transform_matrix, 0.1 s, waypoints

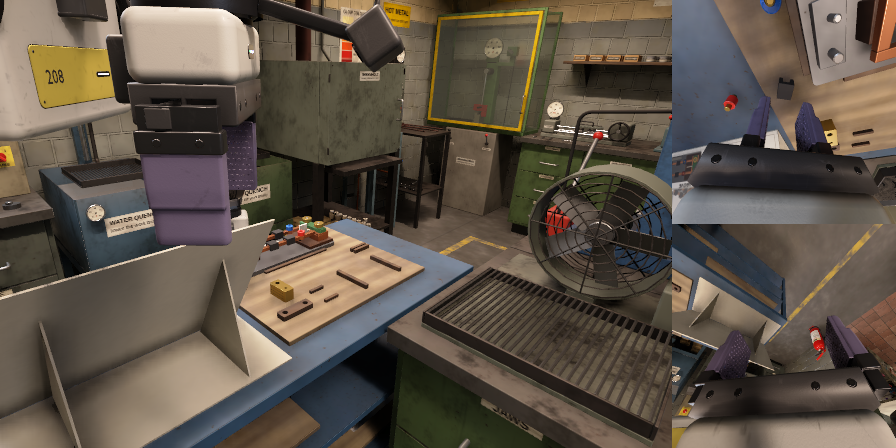R 347 -357 428, 0 0 -100, 0 -100 0, 94. L 212 252 86, 0 0 -100, 98 21 0, 34. Base. Camera 411 -615 510, 5 93 -37, 100 -5 3
right matrix: 1.000 0.001 0.001 0.347 0.001 -1.000 -0.002 -0.357 0.001 0.002 -1.000 0.428; gripper: 0.094
left matrix: -0.212 0.977 -0.004 0.212 0.977 0.212 0.001 0.252 0.002 -0.004 -1.000 0.086; gripper: 0.034
base: 0.000 0.000 0.000

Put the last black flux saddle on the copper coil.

right matrix: 1.000 0.001 0.001 0.347 0.001 -1.000 -0.001 -0.357 0.001 0.001 -1.000 0.429
left matrix: -0.196 0.981 -0.003 0.211 0.981 0.196 0.001 0.251 0.001 -0.002 -1.000 0.075
